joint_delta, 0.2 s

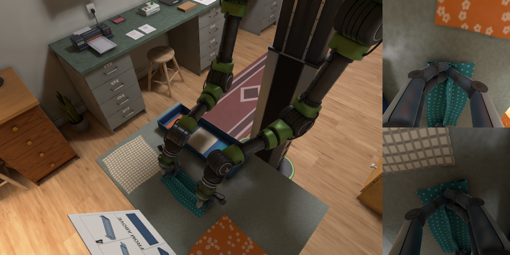R joints -13 14 78 -15 -55 -156, 613 -118 23, 0 0 -100, -99 10 0, 0, tips 0 -8 146, 12 5 147, -12 4 147. L joints -17 13 79 -15 -53 -157, 608 89 23, 3 0 -100, 100 2 3, 0, tips 0 8 145, 12 -4 146, -12 -4 146. Torso joints 703. Base. Camera 866 350 950, -41 -49 -77, -71 70 -7

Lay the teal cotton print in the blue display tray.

R501504495502497497501t500504497i500497498m500497498 L502504495504497497501t500496497i500502499m500503498 B500500500
